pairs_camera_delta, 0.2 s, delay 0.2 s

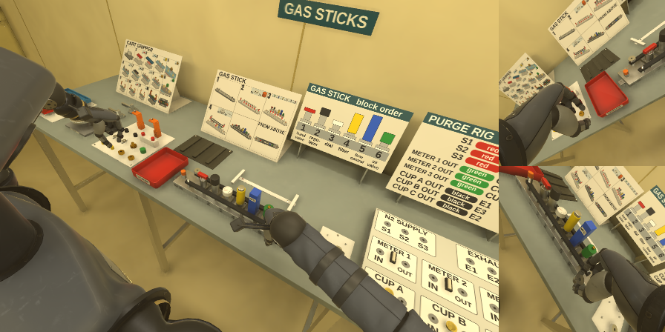R 54 200 676, -8 75 66, 6 -66 75, 8, tips 16 31 124, 17 63 125, 7 45 63, -10 42 56, -22 41 51. L -436 -79 771, -7 75 66, -51 54 -67, 8, tips 15 -30 124, 15 -64 125, 6 -43 74, -10 -40 66, -22 -39 59. Base. Camera 1520, 8 -75 -66

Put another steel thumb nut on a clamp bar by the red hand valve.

R: position x=-86 y=-17 z=+6 rotation rx=+0.3 ry=-3.3 rz=-2.4 grip=-8 thumb thumb_x=+5 thumb_y=+27 thumb_z=-11 index index_x=+4 index_y=-27 index_z=-12 middle middle_x=+0 middle_y=+0 middle_z=+0 ring ring_x=+0 ring_y=+1 ring_z=-1 little little_x=+0 little_y=+0 little_z=+0 | L: position x=+0 y=+0 z=+0 thumb thumb_x=+0 thumb_y=+0 thumb_z=+0 index index_x=+0 index_y=+0 index_z=+0 middle middle_x=+0 middle_y=+0 middle_z=+1 ring ring_x=+0 ring_y=+0 ring_z=+0 little little_x=+0 little_y=+0 little_z=+0 | base forward=+0 left=+0 turn_left=+0.0
